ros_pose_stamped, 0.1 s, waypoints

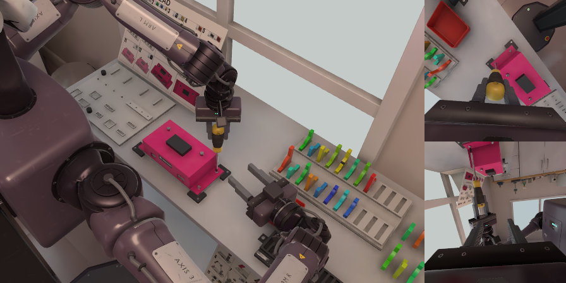R 374 -270 237, 14 99 -6, -99 14 4, 50. L 455 -116 191, 0 0 -100, -67 74 0, 31. Base. Camera -76 -599 1038, 46 44 -77, 69 -73 0
right_pose: {position: {x: 0.3744, y: -0.2695, z: 0.2365}, orientation: {x: -0.465, y: 0.559, z: 0.463, w: 0.508}}
right_gripper: {position: 0.0503}
left_pose: {position: {x: 0.4550, y: -0.1158, z: 0.1914}, orientation: {x: -0.362, y: 0.932, z: 0.001, w: 0.001}}
left_gripper: {position: 0.0309}
base: {forward: 0.0000, left: 0.0000, turn_left: 0.000}

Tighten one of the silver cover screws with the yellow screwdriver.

right_pose: {position: {x: 0.3739, y: -0.2686, z: 0.2362}, orientation: {x: -0.462, y: 0.562, z: 0.463, w: 0.506}}
left_pose: {position: {x: 0.4558, y: -0.1149, z: 0.1954}, orientation: {x: -0.423, y: 0.906, z: 0.002, w: -0.002}}
left_gripper: {position: 0.0001}
base: {forward: -0.0001, left: 0.0006, turn_left: 0.000}
